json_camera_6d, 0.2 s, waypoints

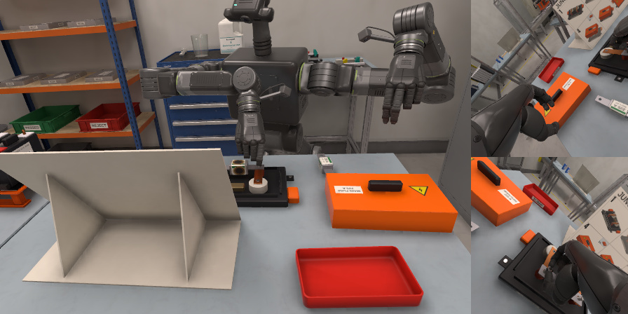R 62 16 832, 8 88 47, -1 47 -88, 2, tips 18 35 106, 18 58 108, 7 45 62, -10 43 56, -22 42 51. L 371 -101 728, 8 88 46, 44 -45 78, 32, tips 15 -24 124, 23 -70 125, 7 -70 125, -10 -40 66, -22 -39 60. Base. Camera 467, -8 -88 -46
{"right": {"position": [0.062, 0.016, 0.832], "rotation": [0.997, -0.065, -0.044, -0.009, 0.469, -0.883], "gripper": 0.002, "thumb": [0.018, 0.035, 0.106], "index": [0.018, 0.058, 0.108], "middle": [0.007, 0.045, 0.062], "ring": [-0.010, 0.043, 0.056], "little": [-0.022, 0.042, 0.051]}, "left": {"position": [0.371, -0.101, 0.728], "rotation": [-0.894, -0.146, 0.424, 0.442, -0.447, 0.778], "gripper": 0.032, "thumb": [0.015, -0.024, 0.124], "index": [0.023, -0.070, 0.125], "middle": [0.007, -0.070, 0.125], "ring": [-0.010, -0.040, 0.066], "little": [-0.022, -0.039, 0.060]}, "base": [0.000, 0.000, 0.000]}

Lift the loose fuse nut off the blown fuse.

{"right": {"position": [0.061, 0.006, 0.826], "rotation": [0.992, -0.016, -0.127, -0.105, 0.468, -0.877], "gripper": 0.000, "thumb": [0.019, 0.040, 0.103], "index": [0.019, 0.052, 0.105], "middle": [0.007, 0.044, 0.063], "ring": [-0.010, 0.043, 0.056], "little": [-0.021, 0.041, 0.051]}, "left": {"position": [0.371, -0.101, 0.728], "rotation": [-0.895, -0.142, 0.422, 0.438, -0.446, 0.780], "gripper": 0.032, "thumb": [0.015, -0.024, 0.124], "index": [0.023, -0.070, 0.125], "middle": [0.007, -0.070, 0.125], "ring": [-0.010, -0.040, 0.066], "little": [-0.021, -0.039, 0.060]}, "base": [0.000, 0.000, 0.000]}
